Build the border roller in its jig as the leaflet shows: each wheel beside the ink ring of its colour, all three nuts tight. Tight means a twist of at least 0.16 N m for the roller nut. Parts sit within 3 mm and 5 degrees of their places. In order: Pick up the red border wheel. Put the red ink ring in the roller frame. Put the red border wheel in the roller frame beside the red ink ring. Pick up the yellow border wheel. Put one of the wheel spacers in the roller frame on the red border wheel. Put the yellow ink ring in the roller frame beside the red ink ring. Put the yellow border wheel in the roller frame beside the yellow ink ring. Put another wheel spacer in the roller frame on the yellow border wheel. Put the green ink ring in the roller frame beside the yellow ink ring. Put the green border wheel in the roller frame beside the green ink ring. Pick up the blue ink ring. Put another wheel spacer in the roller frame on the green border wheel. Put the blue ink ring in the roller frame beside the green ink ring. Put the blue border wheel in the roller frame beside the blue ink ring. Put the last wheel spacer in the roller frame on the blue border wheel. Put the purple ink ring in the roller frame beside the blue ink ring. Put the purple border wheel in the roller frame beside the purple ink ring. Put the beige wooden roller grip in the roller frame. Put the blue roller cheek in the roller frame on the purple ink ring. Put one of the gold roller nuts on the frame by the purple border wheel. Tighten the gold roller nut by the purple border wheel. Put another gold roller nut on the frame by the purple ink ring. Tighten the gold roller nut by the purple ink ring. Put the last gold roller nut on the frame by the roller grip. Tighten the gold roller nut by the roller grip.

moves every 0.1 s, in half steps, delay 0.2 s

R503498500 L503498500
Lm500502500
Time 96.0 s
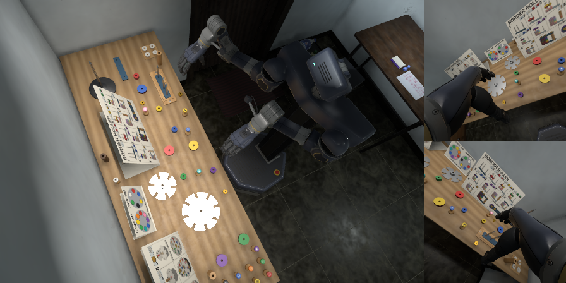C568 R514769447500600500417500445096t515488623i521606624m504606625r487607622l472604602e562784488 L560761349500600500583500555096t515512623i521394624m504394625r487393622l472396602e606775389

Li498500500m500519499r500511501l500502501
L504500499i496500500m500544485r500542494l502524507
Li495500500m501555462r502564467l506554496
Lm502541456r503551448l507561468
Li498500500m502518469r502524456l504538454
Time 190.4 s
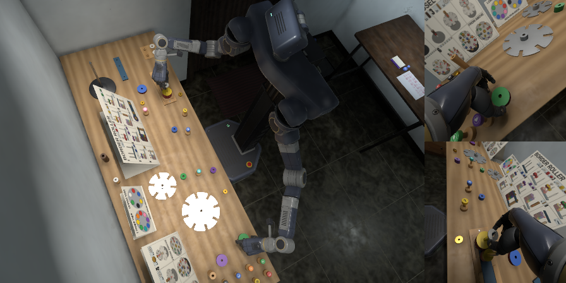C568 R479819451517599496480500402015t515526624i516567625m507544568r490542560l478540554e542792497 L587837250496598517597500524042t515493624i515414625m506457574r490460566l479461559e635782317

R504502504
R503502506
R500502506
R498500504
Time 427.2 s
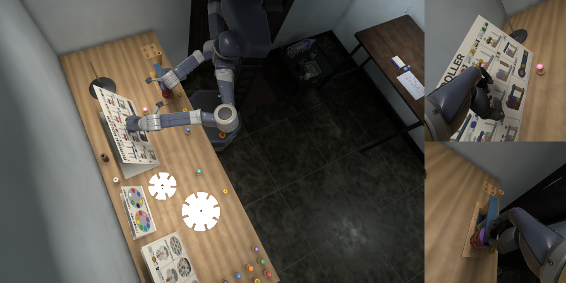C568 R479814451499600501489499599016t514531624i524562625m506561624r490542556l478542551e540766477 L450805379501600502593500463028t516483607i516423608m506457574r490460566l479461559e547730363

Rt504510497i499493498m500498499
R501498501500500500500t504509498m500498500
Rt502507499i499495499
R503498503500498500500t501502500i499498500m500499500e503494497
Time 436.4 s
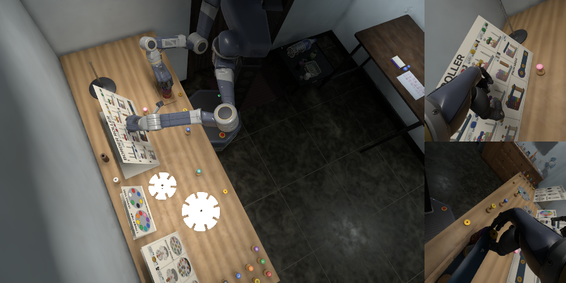C568 R479814451500600500563500422032t515524624i524570625m506570625r490541566l479539560e520791505 L450805380501600502593500463028t516483607i516423608m506457574r490460566l479461559e547729363

R503500503500504500500
R503500503500506500500t500503500i500496500m500496500
R501500501500504500500t500503500i500496500m500496500
R501498501500504500500m500496500
R501498501500506500500t500503500i500496500m500496500
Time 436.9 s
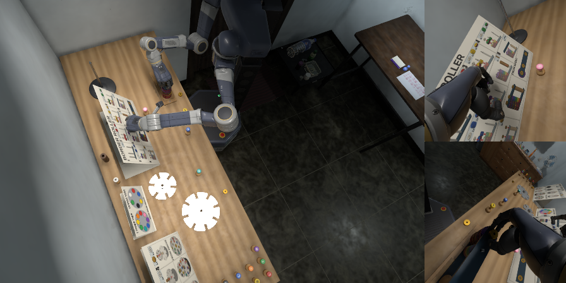C568 R479814451500600500560500420025t515527624i524567625m506566625r490541566l479539560e520791505 L450805380501600502593500463028t516483607i516423608m506457574r490460566l479461559e547730363

R503498503500510500500t500503500i500496500m500495500
R503498503499526501500i500501500m501500500
R503500503499546501500i500499500m500499500
R503500503500572500500t502507498i499497499m500497498r500500499l500501498
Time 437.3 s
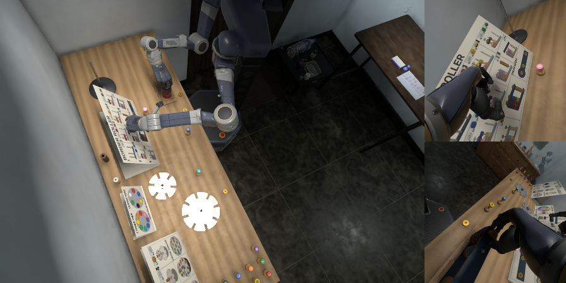C568 R479814451500600500557500418020t515529624i524564625m506563625r490541566l479539560e521792505 L450805379501600502593500463028t516483607i516423608m506457574r490460566l479461559e547730363

R503500503500594500500t502512497i499493498m499493497r500500497l501500497
R503500503500604500500t502513496m500492496l501500497e566528545
R503498503500606500500m500491497r500500497l501500497
R503498500500604500500i499494499r500500497
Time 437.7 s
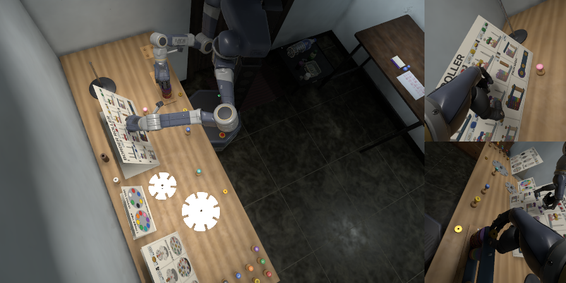C568 R479814451500600500497500400017t515531624i524563625m506563625r490540564l479539558e535799515 L450805380501600502593500463028t516483607i516423608m506457574r490460566l479461559e547729363

R503498500499604501500l500500498
R503498500500606503500t502512497r500500497l500500498e531498493
R503498500501606501500l500500498
R503500500500606500500
